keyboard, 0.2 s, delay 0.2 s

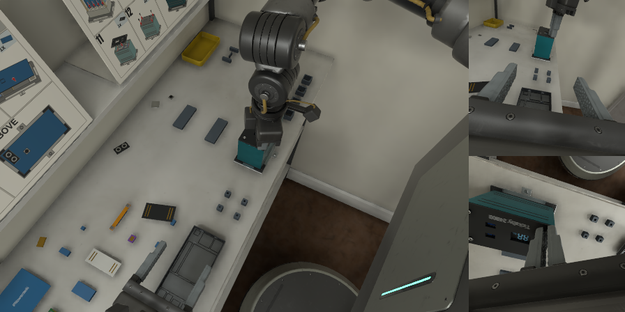R 77 619 404, 0 100 2, 5 2 -100, 5. L -79 602 137, 45 14 88, 89 0 -46, 84. Base. Camera 1585, 2 86 51, 100 -2 0

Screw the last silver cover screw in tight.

R> z15
